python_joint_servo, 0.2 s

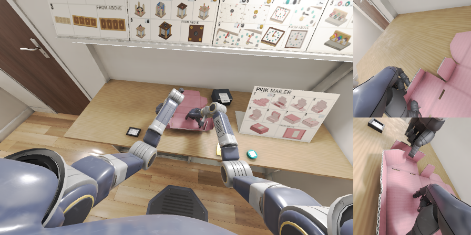R joints -6 34 -5 56 33 -66 -56, 575 -35 794, 1 1 -100, 51 86 2, 67, tips 16 -11 122, 15 99 125, 6 43 74, -10 40 66, -21 39 59. L joints -15 39 -4 59 -27 -95 82, 576 146 835, -5 -12 -99, -39 -91 13, 21, tips 16 -22 106, 17 -72 107, 6 -44 74, -10 -40 66, -21 -39 59. Torso joints 620. Base. Camera 105 10 1472, 59 8 -81, 14 -99 0
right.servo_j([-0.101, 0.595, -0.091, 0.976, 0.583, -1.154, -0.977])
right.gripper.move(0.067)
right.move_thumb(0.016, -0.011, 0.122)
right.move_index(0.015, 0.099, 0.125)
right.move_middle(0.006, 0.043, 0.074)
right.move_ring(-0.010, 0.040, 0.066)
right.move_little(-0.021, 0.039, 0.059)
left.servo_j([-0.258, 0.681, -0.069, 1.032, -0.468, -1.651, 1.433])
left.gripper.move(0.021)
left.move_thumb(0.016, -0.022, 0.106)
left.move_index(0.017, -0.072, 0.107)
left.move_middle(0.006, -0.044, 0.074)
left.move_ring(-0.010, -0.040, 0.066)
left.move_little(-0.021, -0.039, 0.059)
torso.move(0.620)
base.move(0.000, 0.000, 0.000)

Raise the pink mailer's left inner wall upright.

right.servo_j([-0.103, 0.591, -0.093, 0.959, 0.576, -1.148, -0.979])
right.gripper.move(0.053)
right.move_thumb(0.019, -0.009, 0.123)
right.move_index(0.016, 0.092, 0.127)
right.move_middle(0.006, 0.044, 0.073)
left.servo_j([-0.234, 0.682, -0.058, 1.020, -0.461, -1.639, 1.421])
left.gripper.move(0.018)
left.move_thumb(0.017, -0.026, 0.106)
left.move_middle(0.006, -0.043, 0.074)
